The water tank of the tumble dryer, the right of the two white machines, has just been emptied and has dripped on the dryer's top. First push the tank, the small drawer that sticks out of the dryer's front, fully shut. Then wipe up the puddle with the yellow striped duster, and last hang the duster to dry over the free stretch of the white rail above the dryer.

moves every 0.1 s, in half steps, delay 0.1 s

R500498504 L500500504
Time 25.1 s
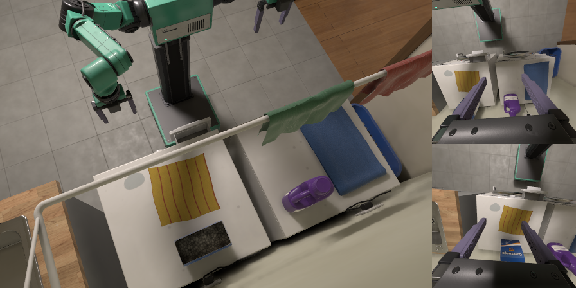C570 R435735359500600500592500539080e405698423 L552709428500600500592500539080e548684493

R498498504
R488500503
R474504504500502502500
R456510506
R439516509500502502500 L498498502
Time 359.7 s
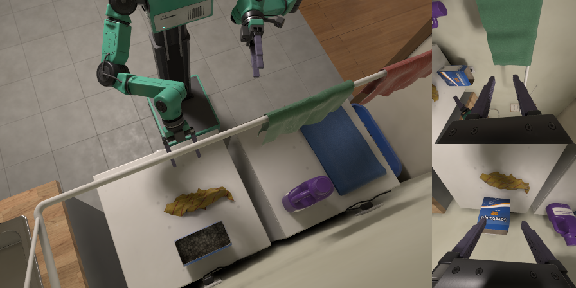C570 R487772333524579443592500539080e420755410 L540698378506508400504400492040e581731482

R498510502e502508498 L498510504e500510502
R500522502e502522498 L498522502e500524500
R500534502e502534498 L500534502e500536498
R500544502e502542500 L500544502e500544500
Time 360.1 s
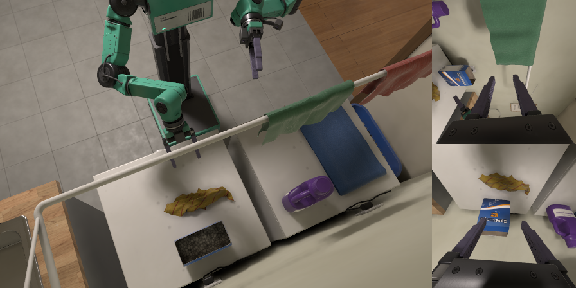C570 R487777333524579444592500539080e420760410 L540703378506508400504400492040e581735483

R498550502e500546502 L498550502e500548502
R498548502e502544502 L498548502e500546502
R498538502e502540500 L498538502e500542500
R498534502e502538498 L498536504e500540498
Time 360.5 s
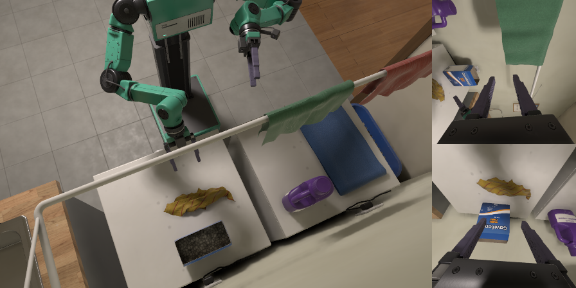C570 R487788333524579443592500539080e419769410 L540714378506508400504400492040e582745483

R498538502e502540498 L498538504e500542498
R498544502e502542500 L500542502e500544500
R500540502e504540500 L500538502e500542498
R500536502e504538500 L500536502e500540498
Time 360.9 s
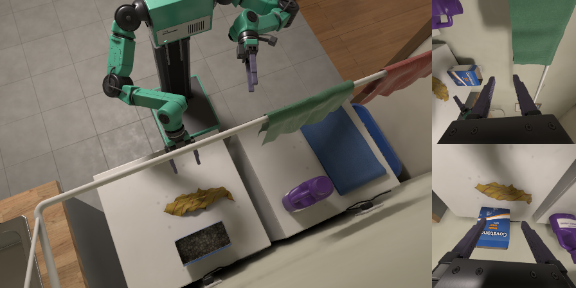C570 R487797333524579444592500539080e419778410 L540723378506508400504400492040e582754483

R498534502e502538498 L498538502e500538498
R498540504e502542500 L498542502e500542500
R498538504e502540500 L498538502e500542498
R500536502e502538498 L498534502e500540498
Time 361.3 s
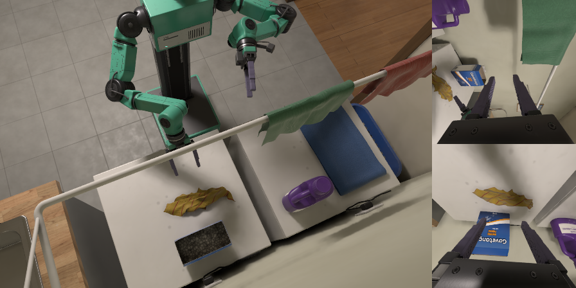C570 R487806333524579443592500539080e419787410 L540732378506508400504400492040e582763483

R498534502e504538498 L498534502e500540498
R498528502e504536498 L500530502e500536496
R500516502e504524496 L500518504e500526496
L498504504
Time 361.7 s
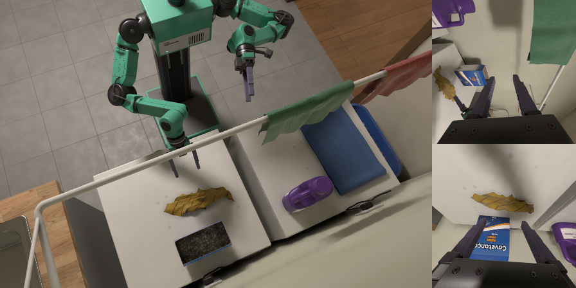C570 R487812333524579444592500539080e420795409 L540738378506508400504400492040e581770483

hold
R498498502
hold
hold
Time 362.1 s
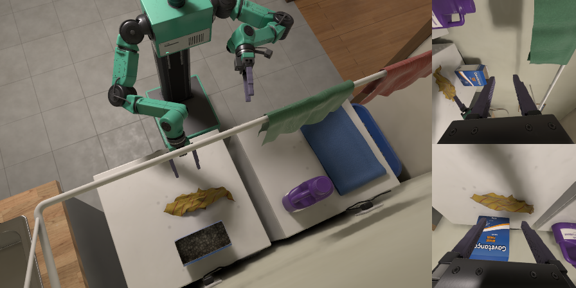C570 R487812333524579443592500539080e420795409 L540738378506508400504400492040e581770482

R503520484
R507542465498500500500
R510556453496500498500
R514564447496500498500
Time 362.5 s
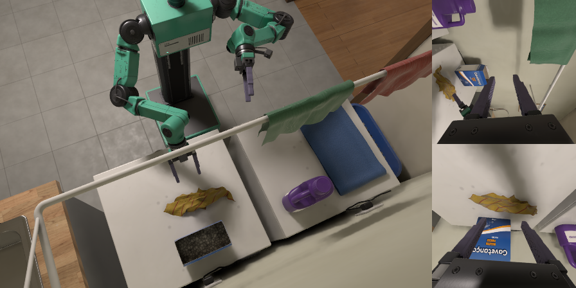C570 R489820327524578443592500539080e423795409 L540738378506508400504400492040e581771482

R513566443494500499500
R513566445
R510558453496500498500
R507548465496500498500
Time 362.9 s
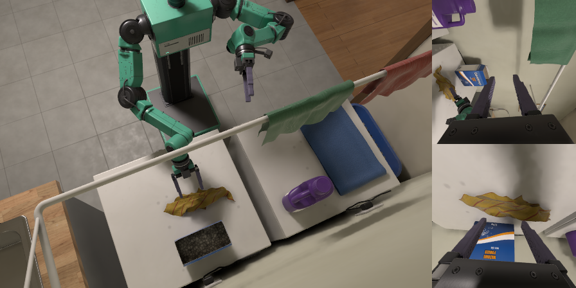C570 R491834314525577441592500539080e432795409 L540738378506508400504400492040e581771482

R504538480496500498500
R501530492
R500528498
R500524500
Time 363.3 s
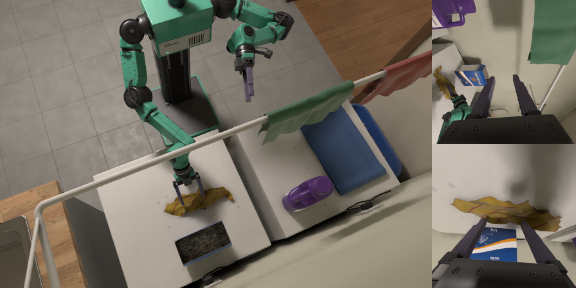C570 R492842311525576440592500539080e436795409 L540738378506508400504400492040e581771482

R500514502
hold
hold
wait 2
R498500502
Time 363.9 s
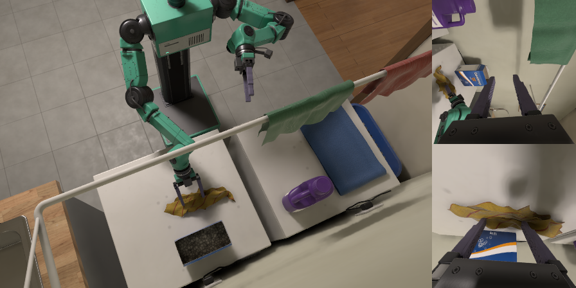C570 R492844311525576440592500539080e436796409 L540738378506508400504400492040e581771482

R498502502
R498504502
R498504502
R500502504
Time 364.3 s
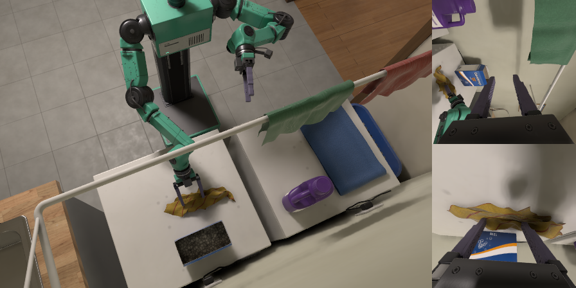C570 R492845311525576440592500539080e437796409 L540738378506508400504400492040e581771482

R500502504
R498502502
R498502502
R500502502
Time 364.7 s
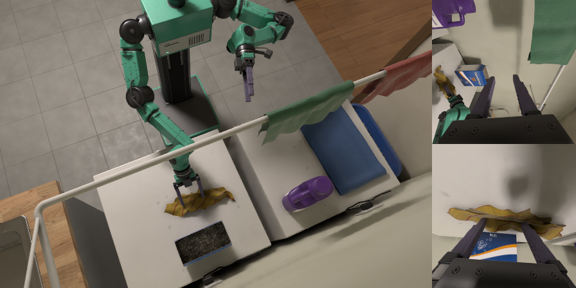C570 R492846311525576440592500539080e437796410 L540738378506508400504400492040e581771482

R498504502
R498502502
R498502504
R498504504
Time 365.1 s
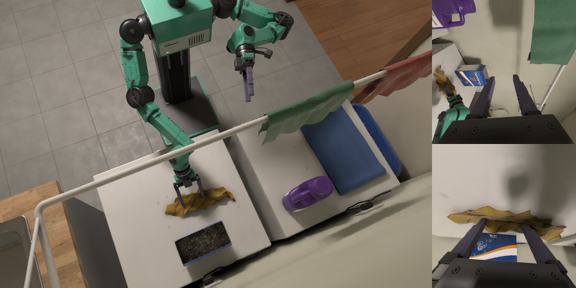C570 R492847311525576440592500539080e437796410 L540738378506508400504400492040e581771482

R498504502
R498506502
hold
R498498502500500500500
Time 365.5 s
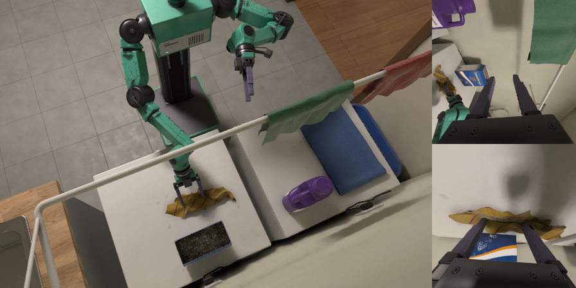C570 R492847311526575439592500539080e437796410 L540738378506508400504400492040e581771482

hold
hold
hold
hold
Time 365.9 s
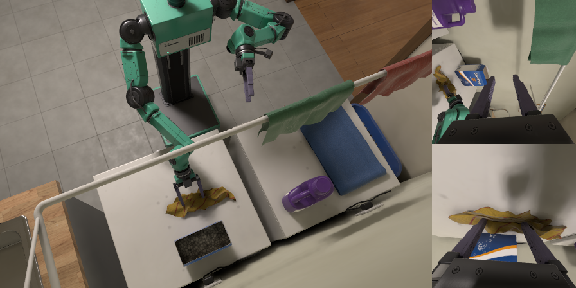C570 R492847311526575439592500539080e437797410 L540738378506508400504400492040e581771482

hold
R498502524508500503500 L498510504503496510500
R496502548517500507500 L497524506508492519500
R493502561521500510500 L495532508510488525500
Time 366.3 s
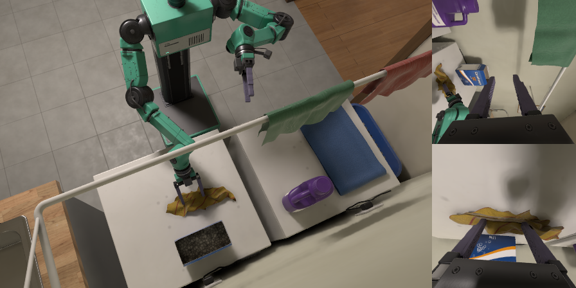C570 R492847316524579444592499539080e435798410 L540741378508511401511401490040e581771482

R491502565521500510500 L493536511510486529500
R493502565523500510500 L493538511513486531500
R493502563523500510500 L495538508513488531500
R495504563523498510500 L495540508513488531500
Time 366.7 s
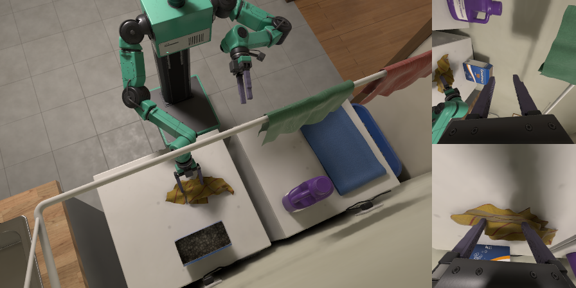C570 R491847329518588457592500538080e432799411 L538749380514522403535408484040e579774478

R495502565523498510500 L495540510513486531500
R493502565523500510500 L493538511513486531500
R493502565523500510500 L491538511513486531500
R493502565523500510500 L491540511513486531500
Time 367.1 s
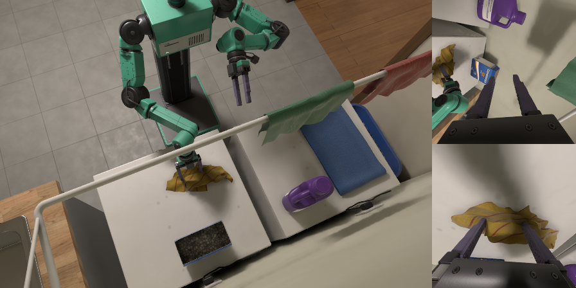C570 R490847342512595472592500539080e431800412 L537758382517535408558421481040e577777474

R495504563523500510500 L493540511513486531500
R497504554519500508500 L493538511511486531500
R496500545517500507500 L493538511511486531500
R496488526e501492494 L491538511513488531500
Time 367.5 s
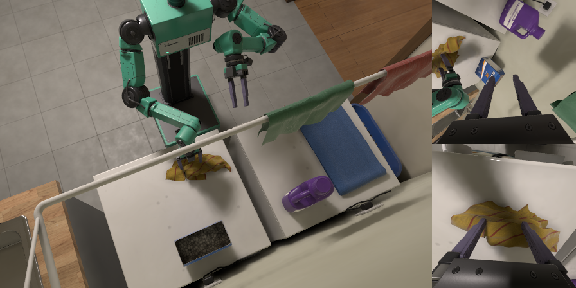C570 R489848354506599486592500538080e432801413 L536767384516546413577439482040e575781472

R499470510 L491540511513488531500
R498450502 L491538511513486531500
R500438502 L491538511513486531500
R500444500 L491540511513486531500
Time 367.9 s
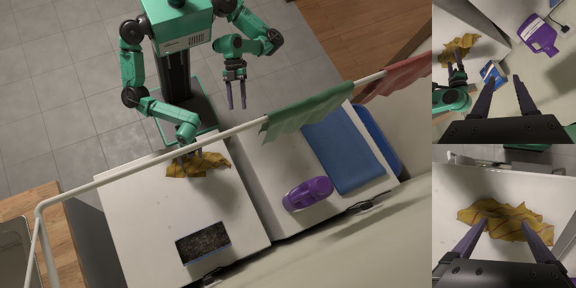C570 R489838355506599487592500539080e432799411 L534776386512558419591460485040e573785472

R500460502 L489540509515486531500e494512499
R500478502 L488542505516486529500e492512495
L486542503516486527500
L484542501518486527500
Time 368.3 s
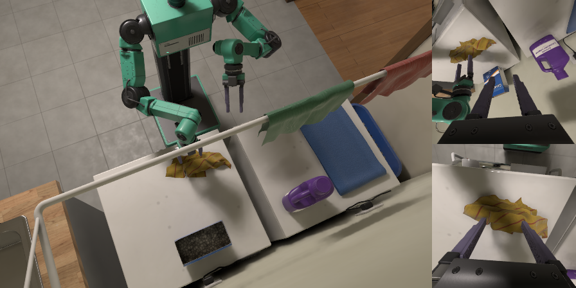C570 R489833355506599487592500539080e433797410 L531786387506569428598483492040e570789471

L484544501520484526500
L482546500522484524500
L482546496522486524500
L482546496522486524500
